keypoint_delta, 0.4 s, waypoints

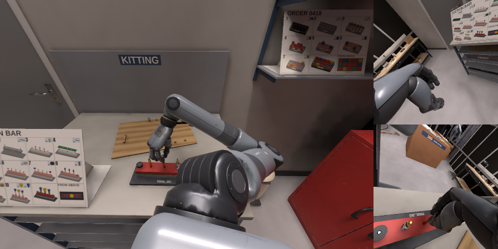R -98 435 366, 0 100 0, -66 0 -75, 6, tips 16 35 124, 24 57 125, 6 59 124, -14 43 56. L -456 287 -292, 0 100 0, 87 0 -49, 32, tips 17 -22 124, 26 -71 124, 6 -71 124, -13 -40 67. Base. Head -77 36. Camera 1415, 0 59 80, 100 0 0

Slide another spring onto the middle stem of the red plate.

R500534500497500495505500504t502511497i499494498m500496498r500500500 L500500500496500502504500498t500500500i500500500m500500500r500500499 B500500500
